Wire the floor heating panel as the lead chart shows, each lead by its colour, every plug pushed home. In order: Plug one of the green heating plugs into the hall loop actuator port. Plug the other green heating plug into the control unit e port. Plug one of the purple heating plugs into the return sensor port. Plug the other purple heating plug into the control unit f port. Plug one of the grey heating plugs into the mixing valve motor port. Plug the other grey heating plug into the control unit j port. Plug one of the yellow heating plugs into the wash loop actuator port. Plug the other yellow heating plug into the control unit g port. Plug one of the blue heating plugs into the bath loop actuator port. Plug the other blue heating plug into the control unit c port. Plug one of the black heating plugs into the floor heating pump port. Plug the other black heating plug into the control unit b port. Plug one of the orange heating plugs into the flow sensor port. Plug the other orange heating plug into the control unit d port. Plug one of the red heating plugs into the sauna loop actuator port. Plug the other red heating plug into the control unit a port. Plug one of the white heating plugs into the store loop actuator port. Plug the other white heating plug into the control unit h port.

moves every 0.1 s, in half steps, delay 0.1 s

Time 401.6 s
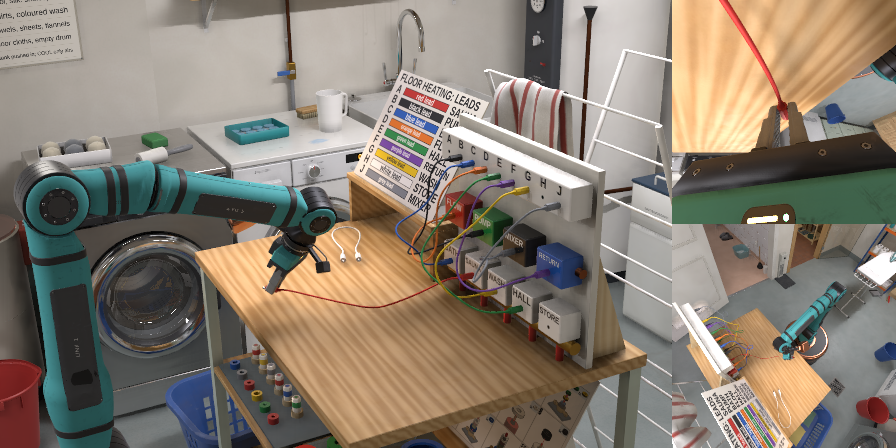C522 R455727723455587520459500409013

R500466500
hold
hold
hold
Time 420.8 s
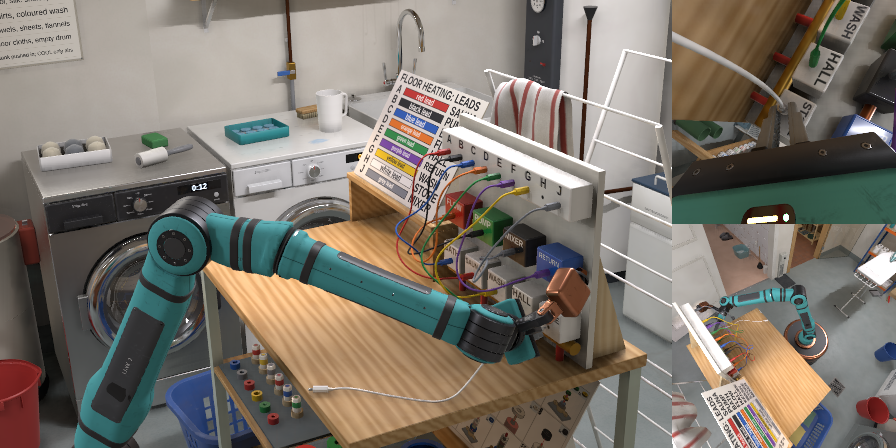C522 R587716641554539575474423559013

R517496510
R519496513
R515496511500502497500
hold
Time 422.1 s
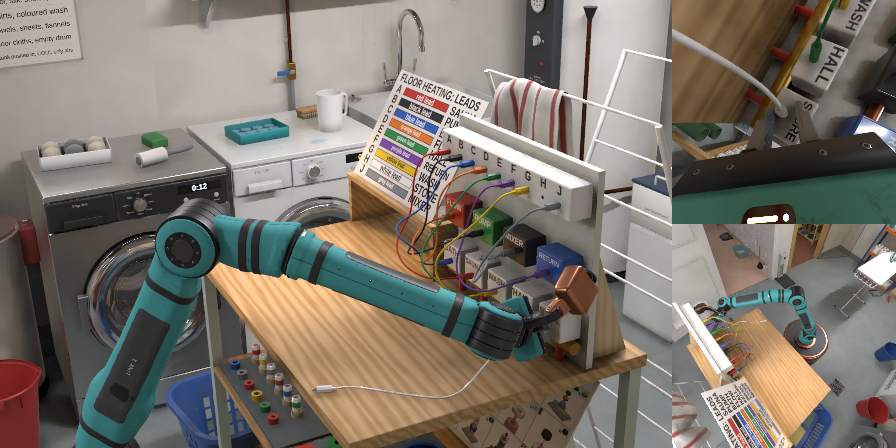C522 R591716643554539575474423559028

R463486470500500500500
R434482454500496503500
R407478444498492507500
R384480443494484512500
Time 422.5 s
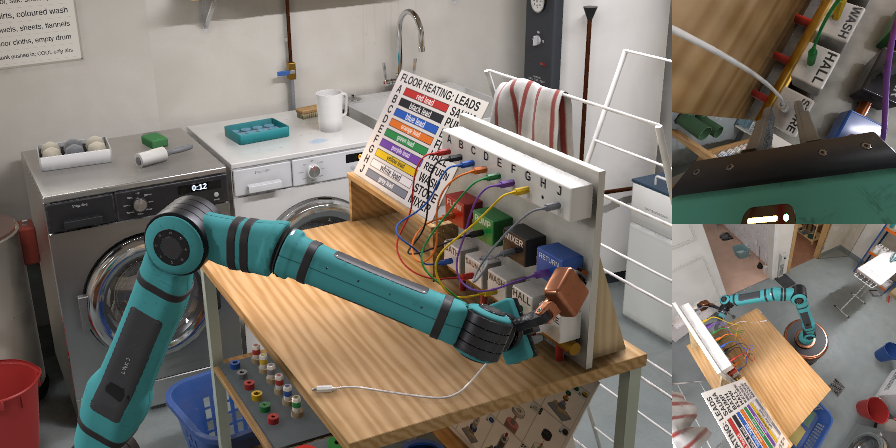C522 R584714638553539575474423559028

R371478448490478517500
R366480456488478521500
R370476464485486523500
R387474474482506523500
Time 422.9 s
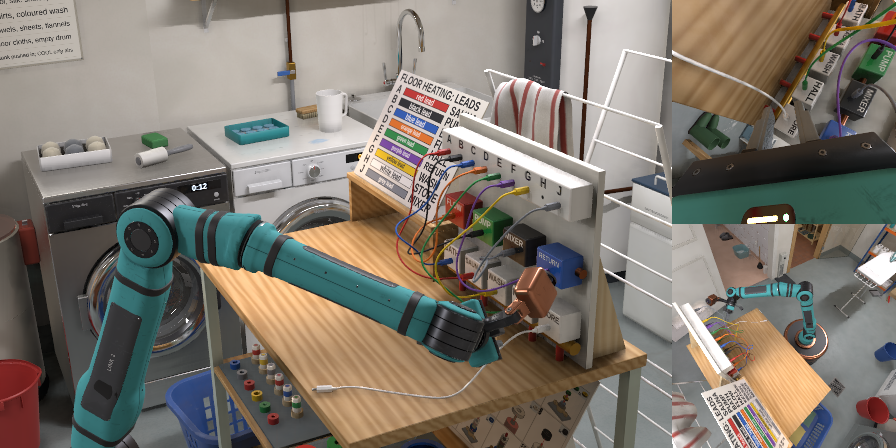C522 R562711629541548578475424560028

R409470480478528521500
R432468488477546517500
R447468492476556515500
R454474491476562515500
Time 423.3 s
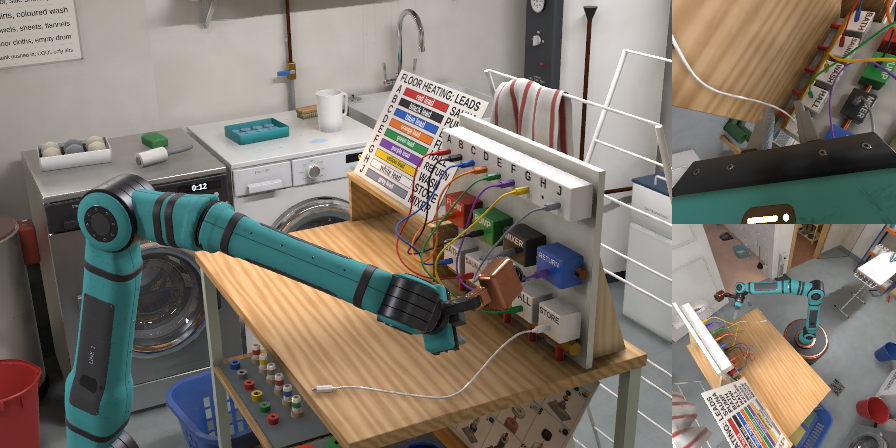C522 R547706626546561564495429571028

R456476490479564515500
R454482491480568517500
R452484493483570517500
R451490491484572519500
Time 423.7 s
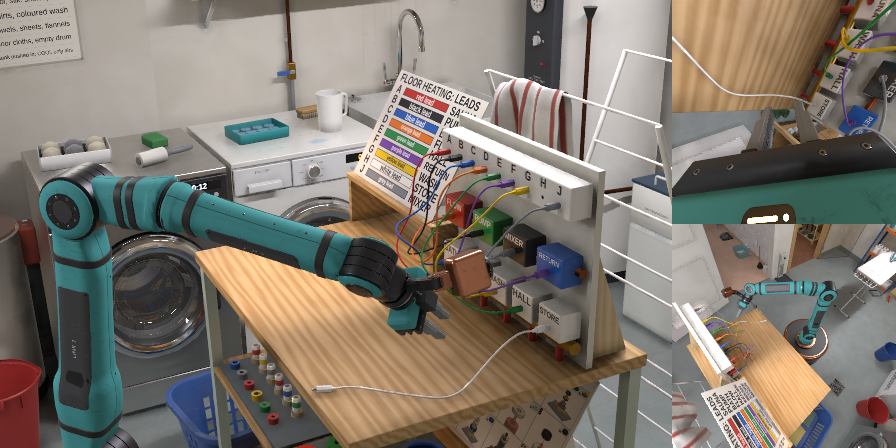C522 R540703624559573536531439573028

R450492489487572519500
R449498491488572521500
R445500493490574520500
R444504494491576521500
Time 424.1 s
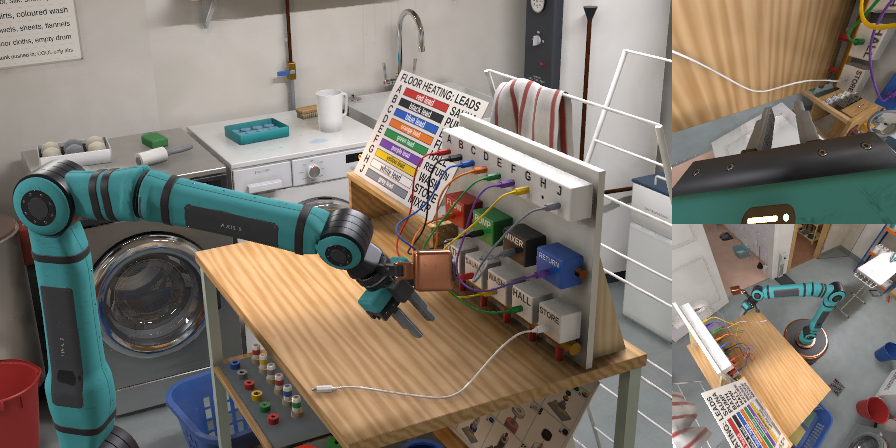C522 R531703623558581505566449556028

R442506498493576520500
R443508500494578522500
R442510503497578522500
R441512501498578521500
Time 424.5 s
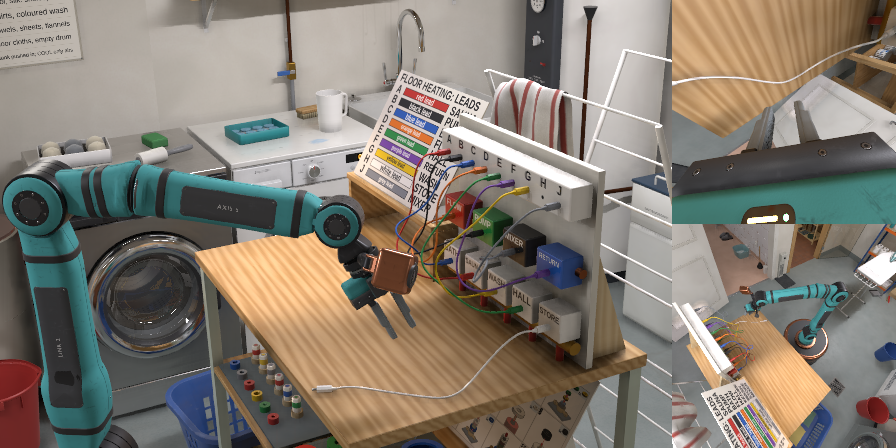C522 R522704622544587479589460521028

R440514499501578522500
R440520499501580522500
R440528502502580523500
R440530502504580522500
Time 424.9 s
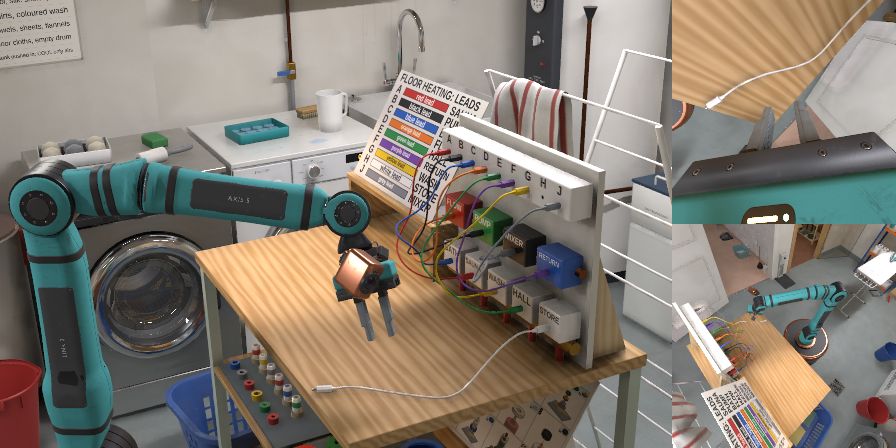C522 R512707622520591465593471477028

R438530503505580521500
R438532506508580521500
R439534508510578520500
R439536508511578519500
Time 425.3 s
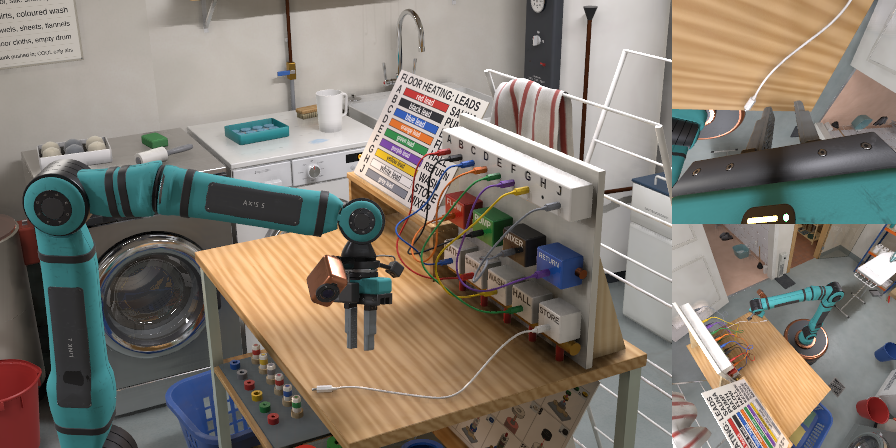C522 R501713623492594466574482436028

R439536508511578519500
R440538507513576518500
R446536507515570517500
R456530507512556513500
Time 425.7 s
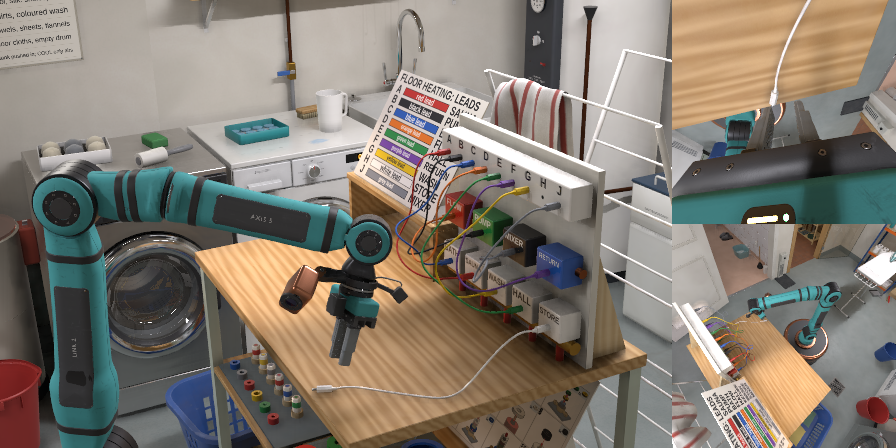C522 R491720624471594481539493408028

R468522506509540509500
R481512504506522505500
hold
hold
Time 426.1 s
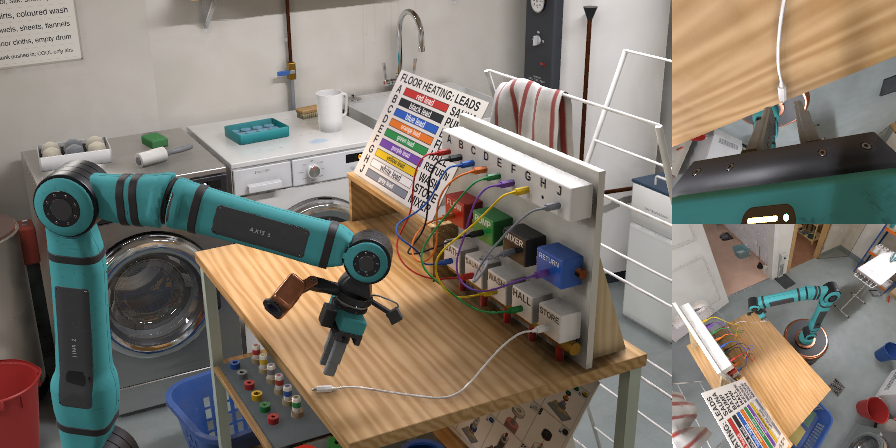C522 R487724625464593492518499402028

hold
R494512499500502500500
R493526498500504500500
R492542499
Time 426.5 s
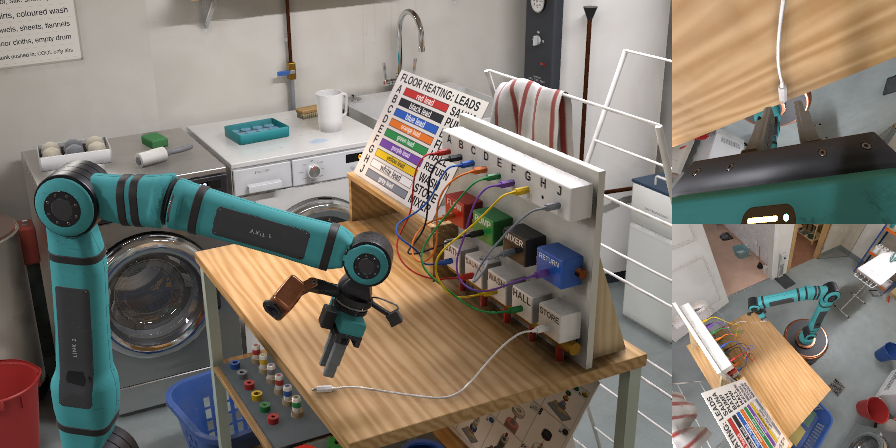C522 R486725625463593494516500401028

R493548500500504500500
R493544500
R494534499
R496520501
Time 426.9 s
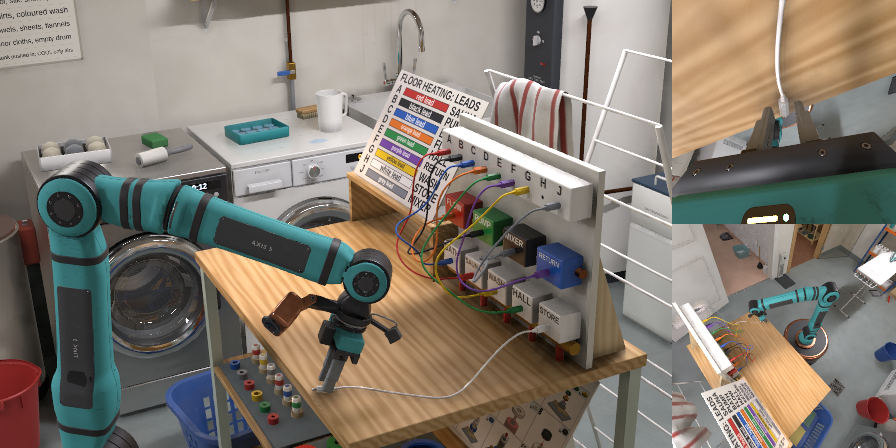C522 R485733625463593495514500401028

R496508501
hold
R497500500500500500471
hold
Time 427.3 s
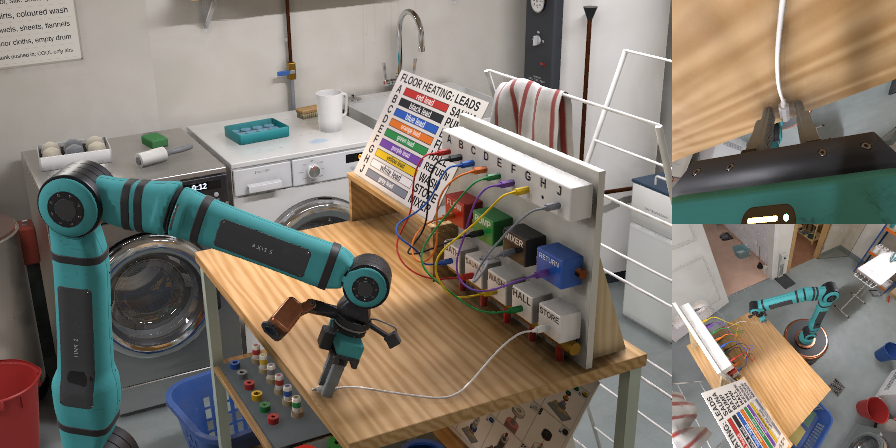C522 R485735625463593495514500401029

hold
hold
R498498501
R497484502
R498466504
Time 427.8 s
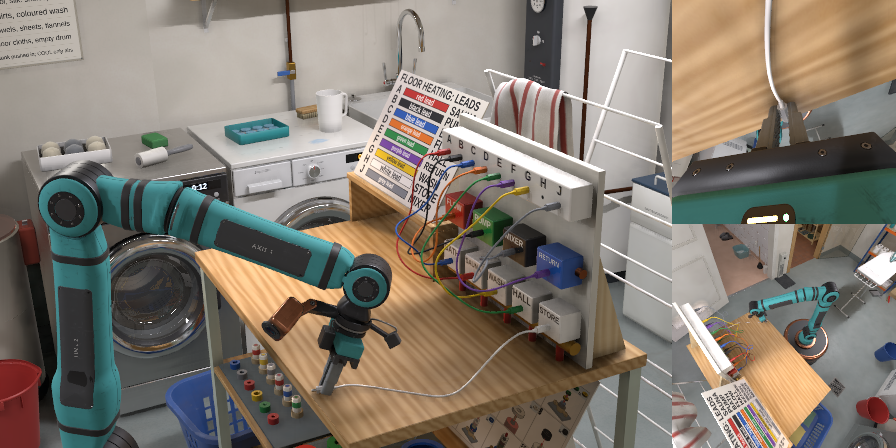C522 R485735625463593495514500401012

R498442501
R499430498
R499432498
R496446501
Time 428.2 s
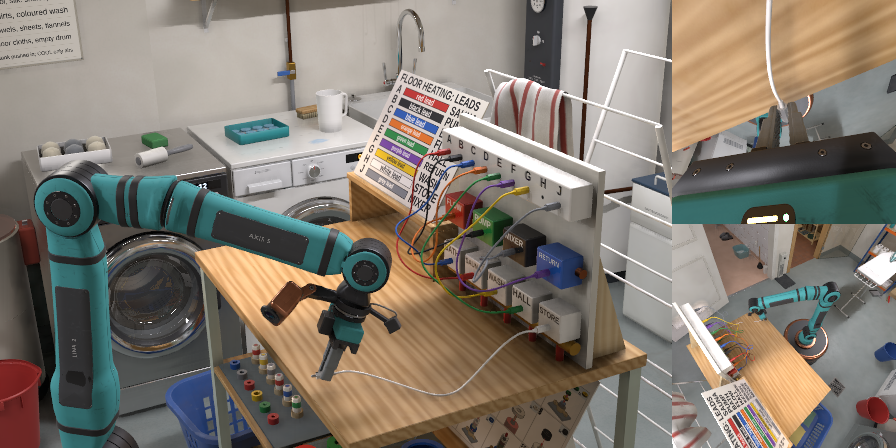C522 R485726625463593495514500401012

R497466502
hold
hold
hold
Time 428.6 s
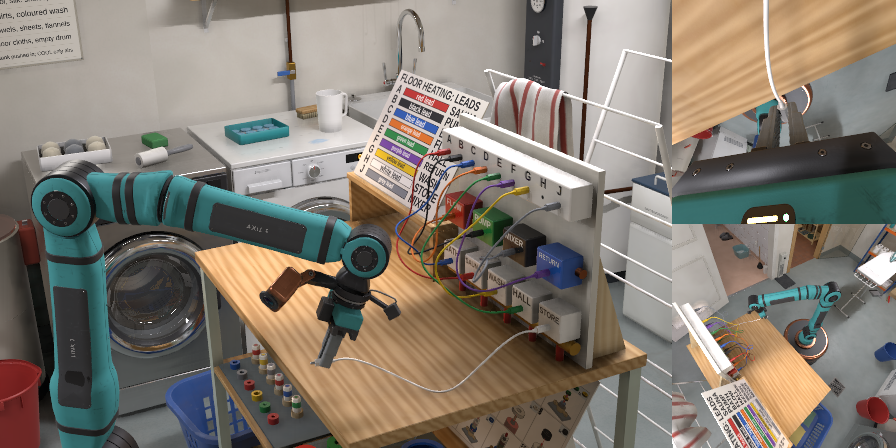C522 R485720625463593495514500401012

R503484500500490500500
R511470502500478500500
R522450503500460500500
R530436508500448500500
R537424510501436502500
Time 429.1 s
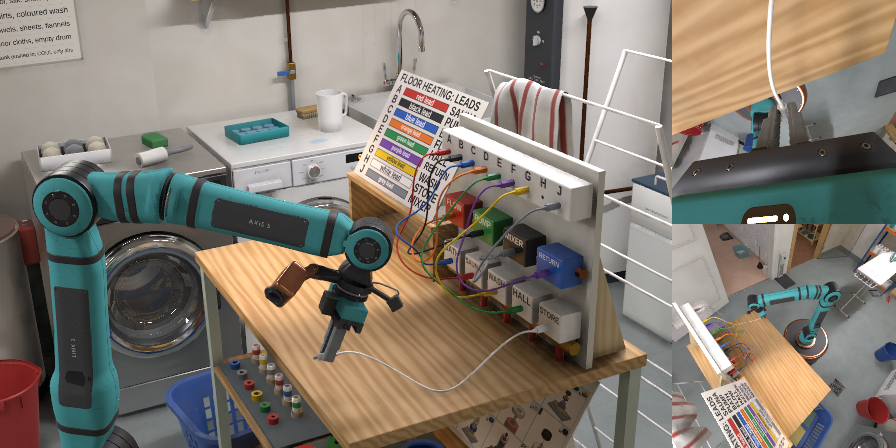C522 R487716625463593491525501403012

R541416512500430503500
R544418513500428503500
R547422510500428500500
R547424510500426500500
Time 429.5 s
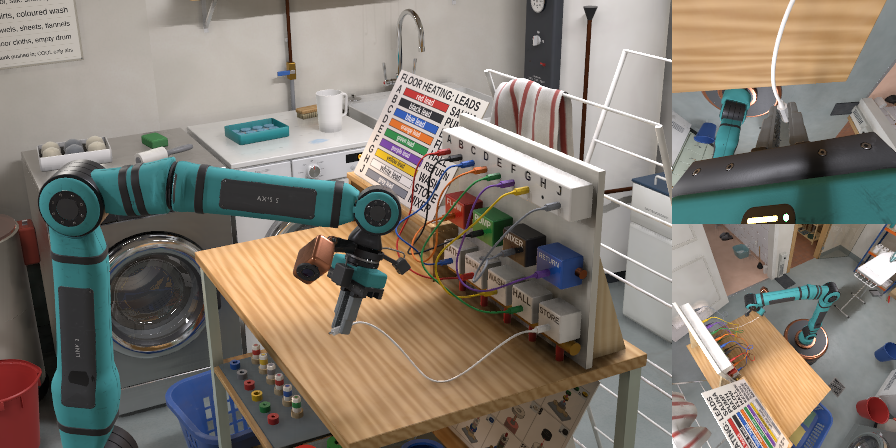C522 R495703627468592477561502421012

R548424512500426500500
R552426514498426501500
R555430514498426501500
R558432512500426500500
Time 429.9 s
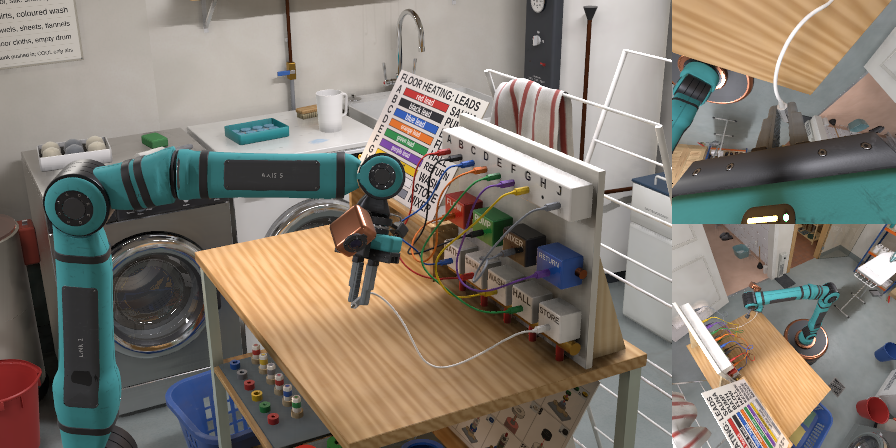C522 R504690629480592466589503455012

R558432512500426500500
R559434509500426500500
R558438512500426500500
R559440513500424500500
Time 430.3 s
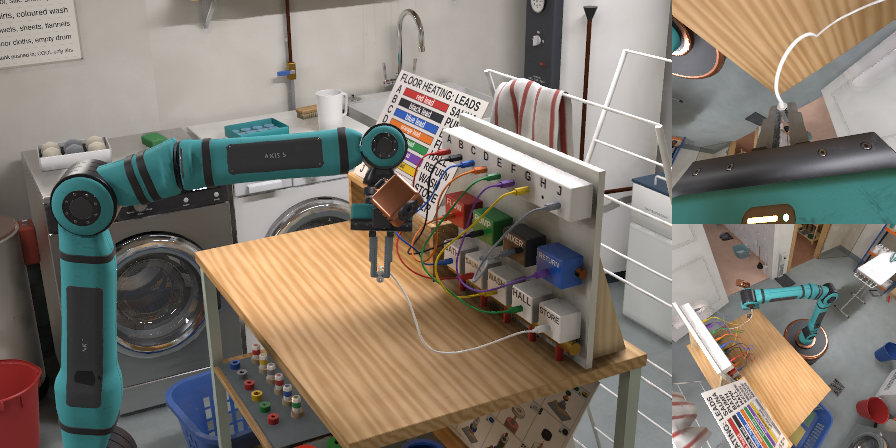C522 R514679631495592460600504499012

R560440518500424500500
R561442520500424500500
R563446518500426500500
R566448516500426500500
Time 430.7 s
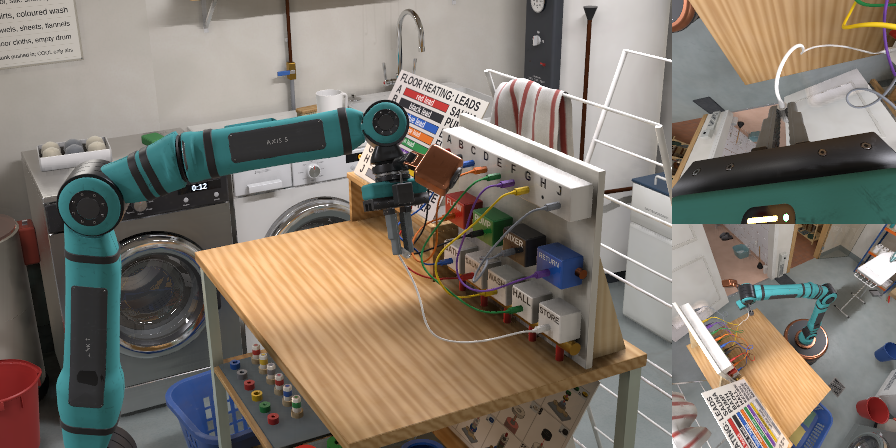C522 R524670633510592461592506538012

R565450514500424500500
R567450513500424500500
R567454513502424499500
R571460515502424499500
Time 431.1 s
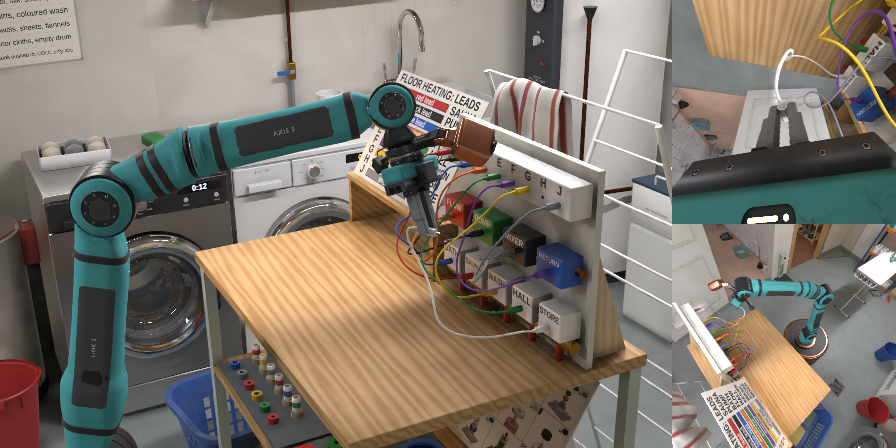C522 R537660636526592470562507578012

R573464516500424500500
R573464516500426500500
R573464516500426500500
R573468516500424500500
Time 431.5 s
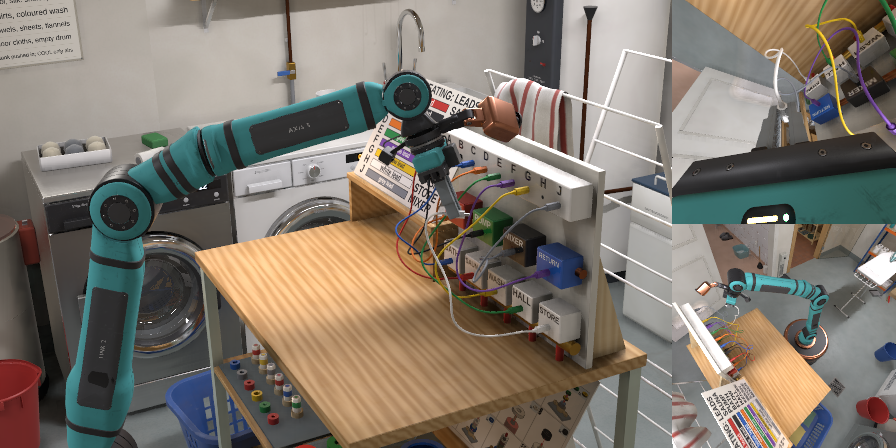C522 R550654638536592485521508597012

R573472516500426500500
R580484521500434500500
R586494526500444500500
R587510531500462500500
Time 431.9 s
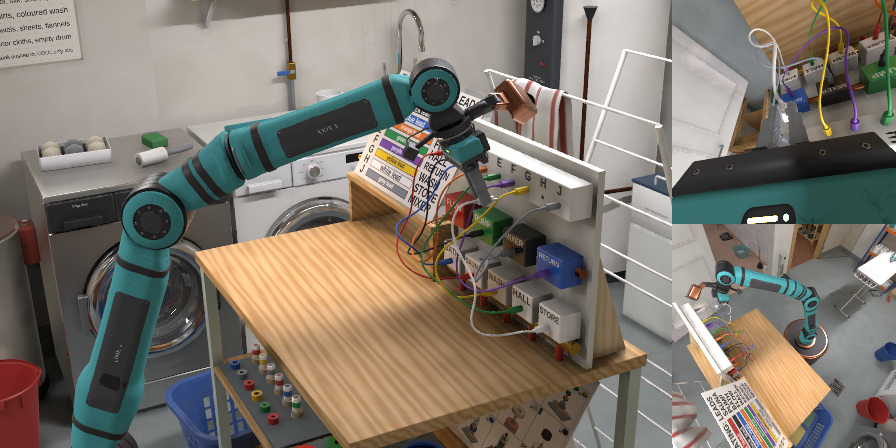C522 R563649641539592501477509597012

R581518533500476500500
R564520527
R547516523
R525510514
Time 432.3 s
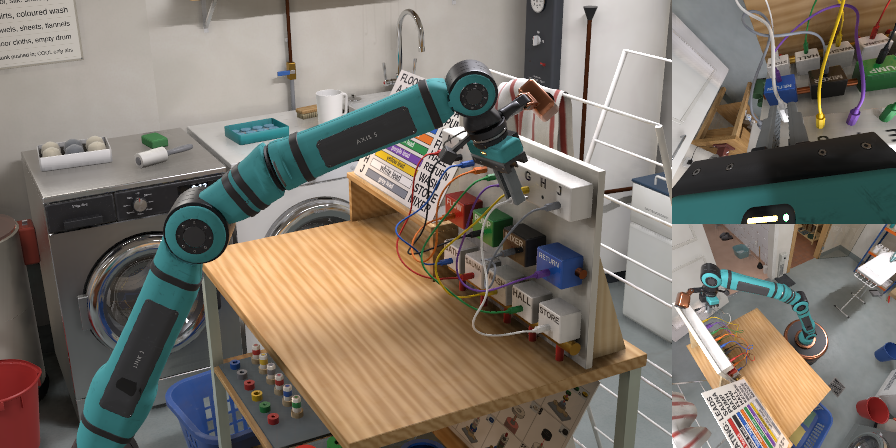C522 R578652646538592508460509591012

R510504507
hold
hold
hold
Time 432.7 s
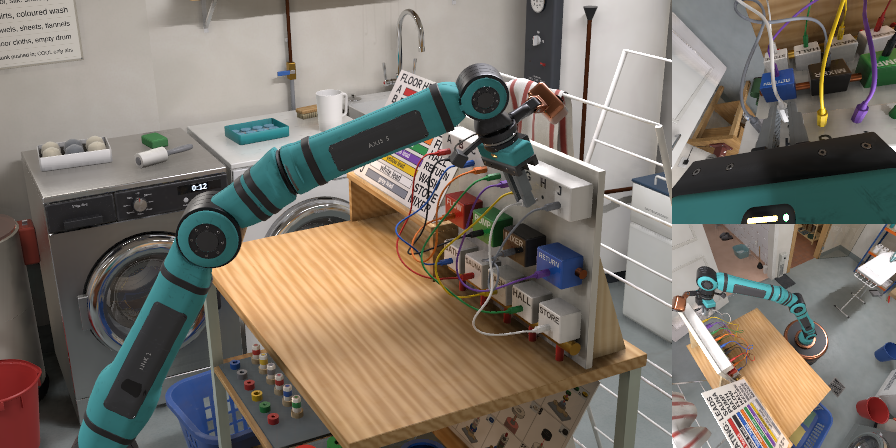C522 R582654648538592508460509591012

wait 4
R500494503
R502492506
R509492509
R513494511
R517496510
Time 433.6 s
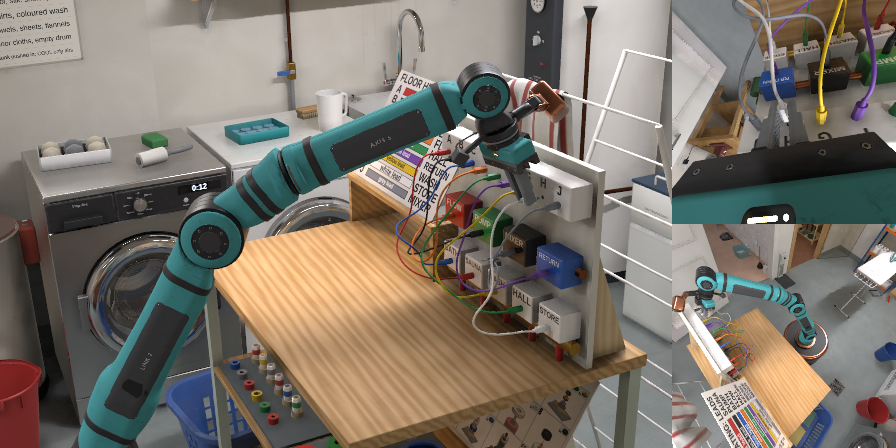C522 R583653648538592508460509591012

R517496513
R515494511500500500500
R515496511
R514498509
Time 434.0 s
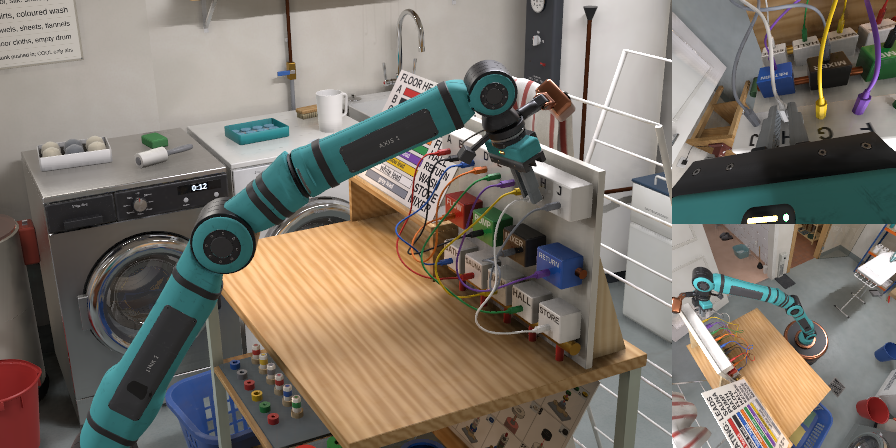C522 R585653650537593507460509591012

R513498508
hold
hold
hold
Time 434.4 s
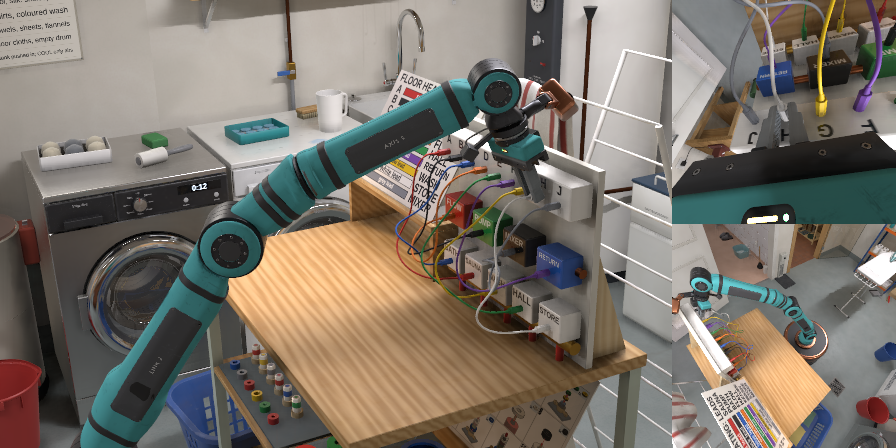C522 R586653650536593507460508591012

R501498504
R497498502500500497517
hold
hold
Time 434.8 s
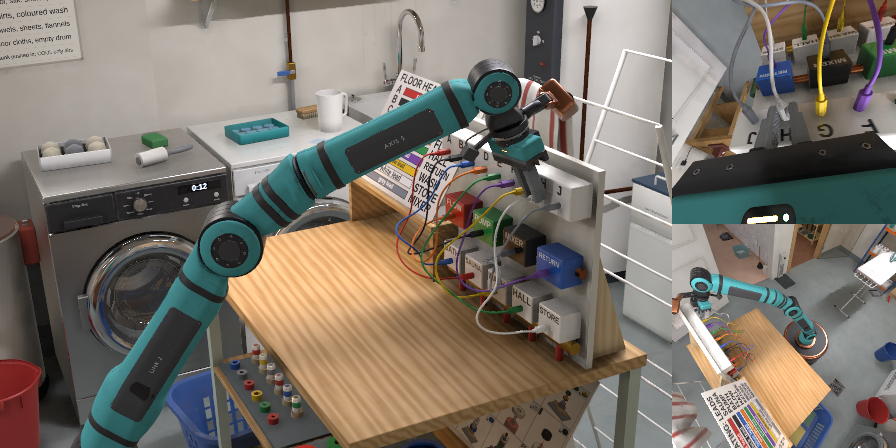C522 R587653651537593507460509591026

R492494499
R490492497
R481480494
R466462490
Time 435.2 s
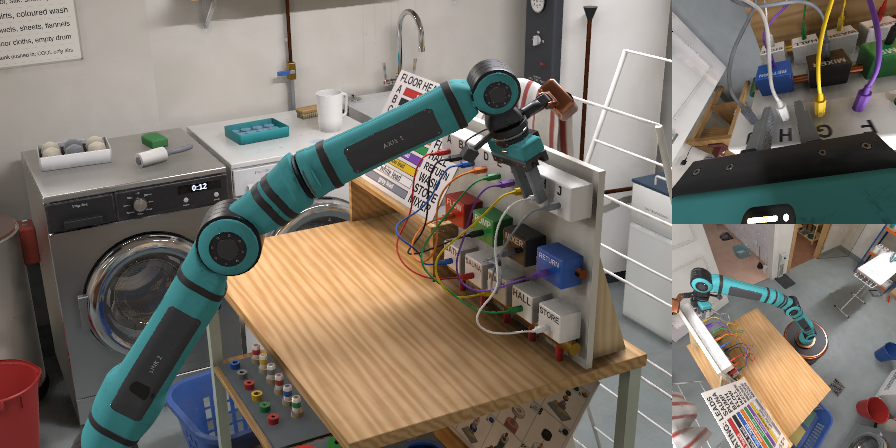C522 R586653651537593507460509591029

R445440489
R429426495502500499500
R414428525503500498500
R403436561505500496500
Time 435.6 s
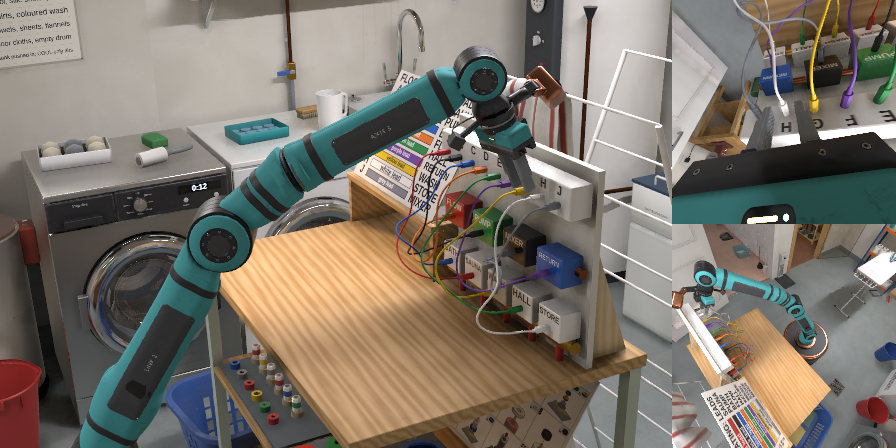C522 R579645649537592508460509591029

R397448590505498496500
R397456600506498495500
R402464604508498497500
R402466606508500497540
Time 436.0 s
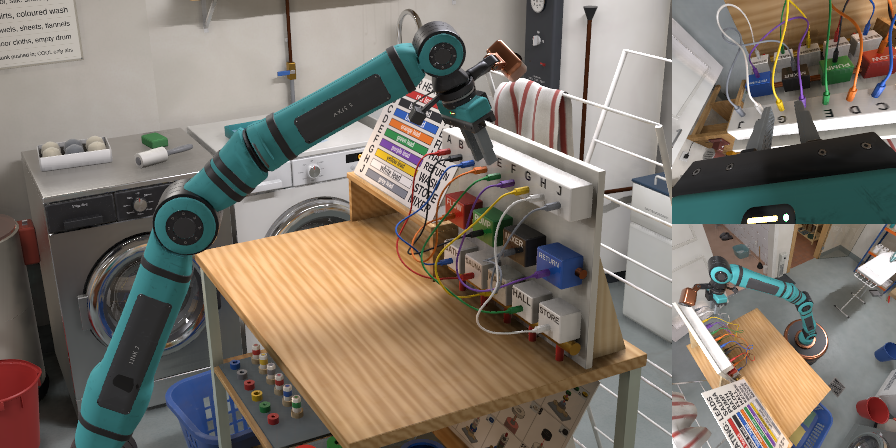C522 R563635662539591510459507591029

R399464606509500496540
R398460602509500496540
R401460592509500496540
R410462583508500497526
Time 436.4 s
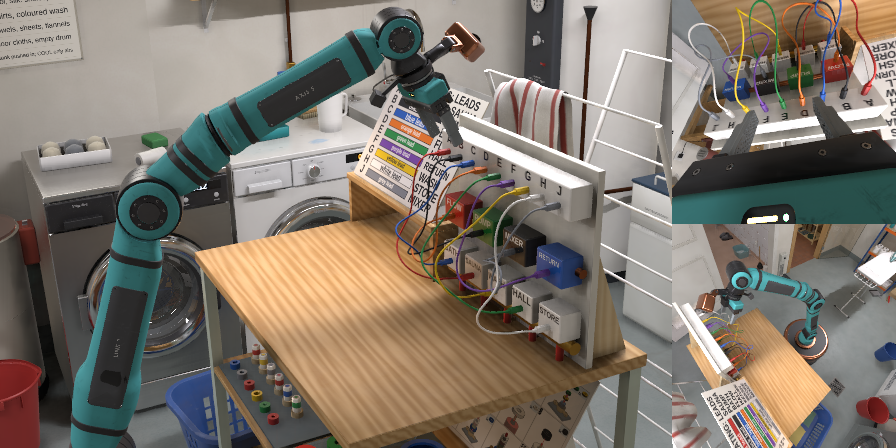C522 R546630680541590515460504591084

R428470570508500497500
R446478552
R468486531
hold
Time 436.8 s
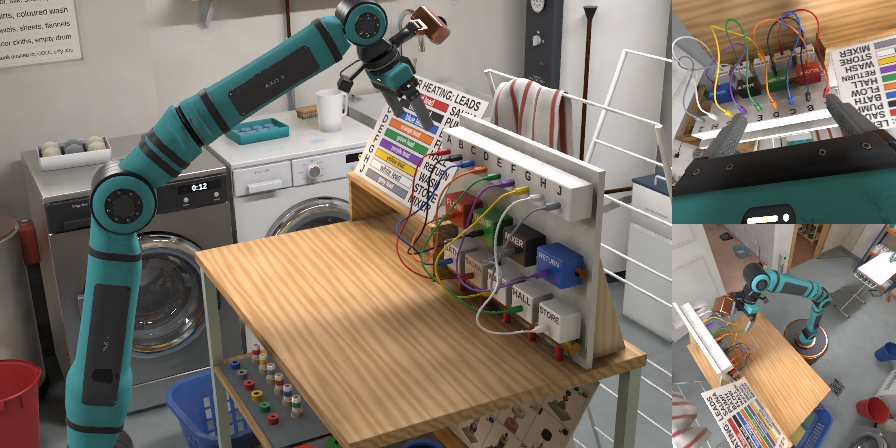C522 R533625693543588518460501592110

hold
hold
hold
hold
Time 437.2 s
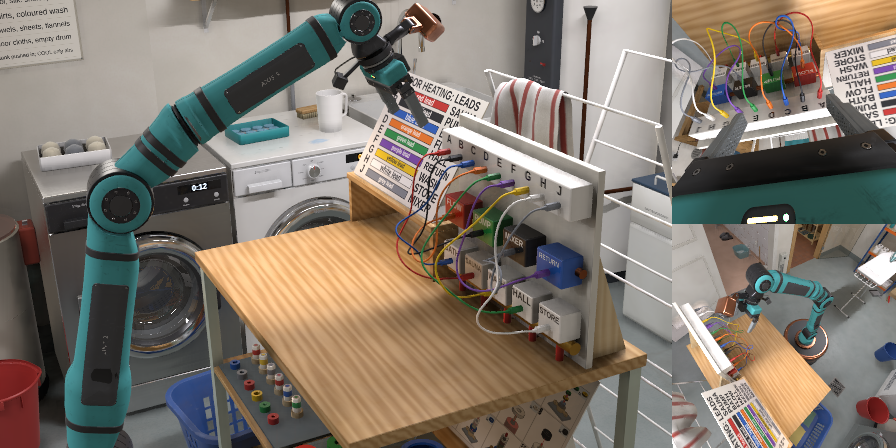C522 R532624694543588518460500592110

hold
hold
hold
hold
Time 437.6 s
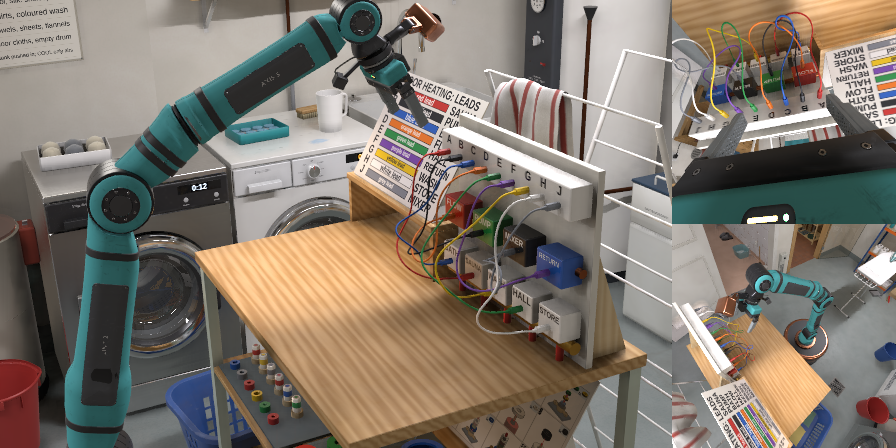C522 R532624694543588519460500592110

hold
hold
hold
hold
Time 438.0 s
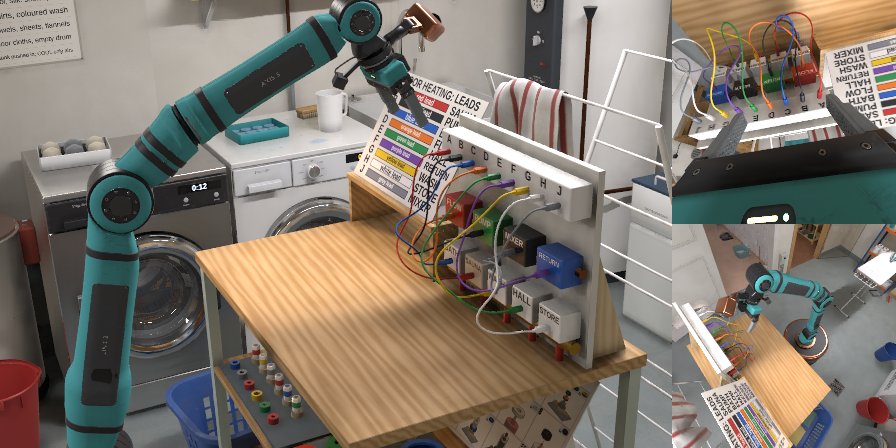C522 R532624694543588519460500592110

done
